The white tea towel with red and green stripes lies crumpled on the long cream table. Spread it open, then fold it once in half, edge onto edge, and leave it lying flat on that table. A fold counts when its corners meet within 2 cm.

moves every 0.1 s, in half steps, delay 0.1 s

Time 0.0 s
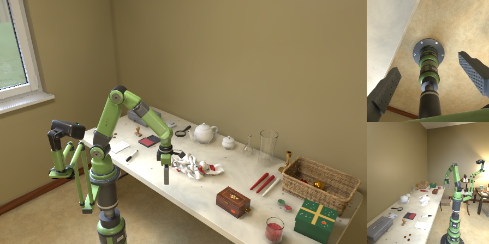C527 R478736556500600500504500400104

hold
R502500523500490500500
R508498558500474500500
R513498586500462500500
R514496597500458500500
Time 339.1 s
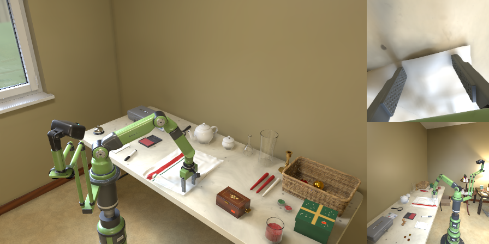C527 R507791601500600500436500423080

hold
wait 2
R503500497
R506500493
R508500492
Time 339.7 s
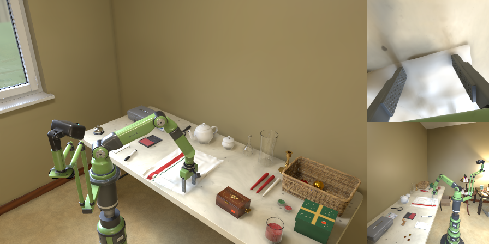C527 R507791601500600500436500423080

R508500494
hold
R502500499
hold
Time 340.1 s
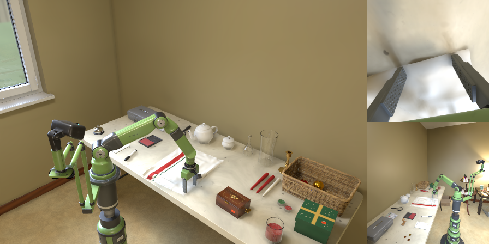C527 R508791600500600500436500423080

hold
R498478501500498500471
R492458506500494500500
R470452519500480500500
R446462533500468500500
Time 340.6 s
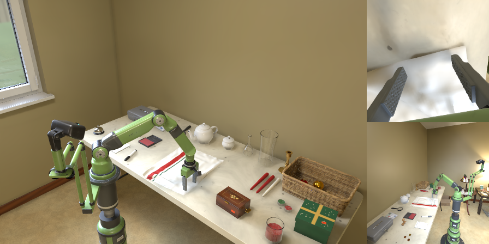C527 R506785601500600500441500420069

R433472543500460500500
R430478546499458502500
R431482544499458502500
R429484543499458502490
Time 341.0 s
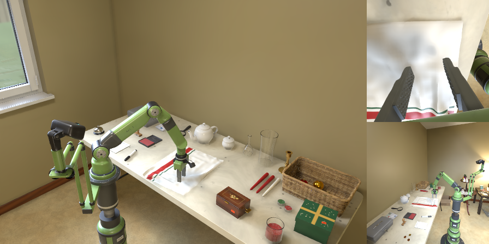C527 R492780610500600500466500406051

R430490538499460502500
R431496534499458502500
R435502528499458502500
R437504527499460504500
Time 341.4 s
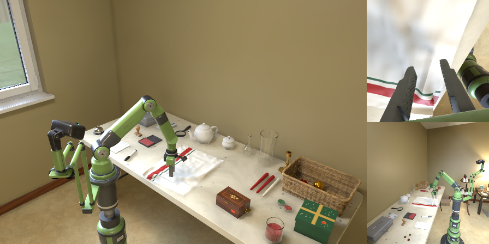C527 R479779617500600499494499400041

R435506527499460504500
R435506527499458504500
R435504527499458504500
R435504527499458504500
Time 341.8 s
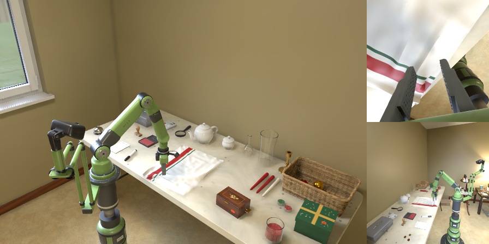C527 R466780622498600498522498403041

R436504525499460504500
R434506524499458504500
R434506524499458504500
R436506525499458504500
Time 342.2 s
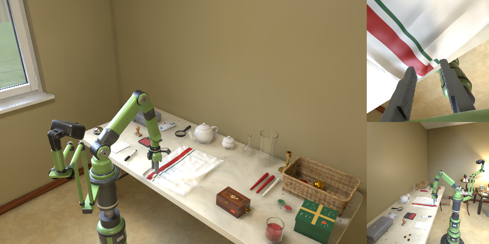C527 R453781627497600496549498413041

R436504523499460504500
R438504523499460504500
R438506525499460504500
R441506522499462504500
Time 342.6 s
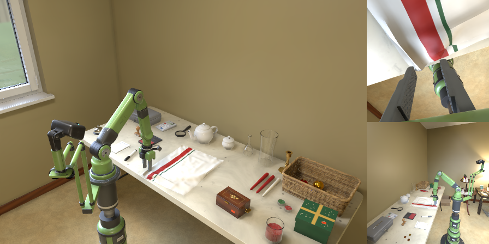C527 R440782632496600494572499430041

R462504513499474502500
R484500506
R498500501
hold
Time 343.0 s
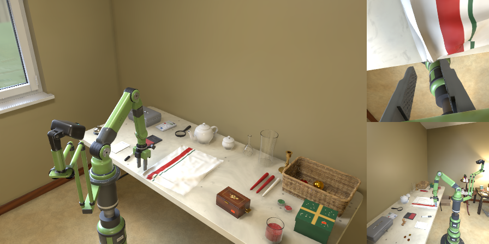C527 R435782634496600493579499439041

hold
R498514491494496507466
R494526484489494510500
R496528484490494508500
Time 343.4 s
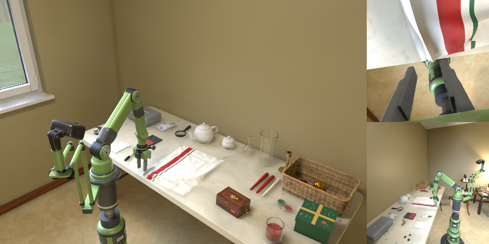C527 R435785632493599489581500441030

R501524490
R502522494
R501522496
R501522498
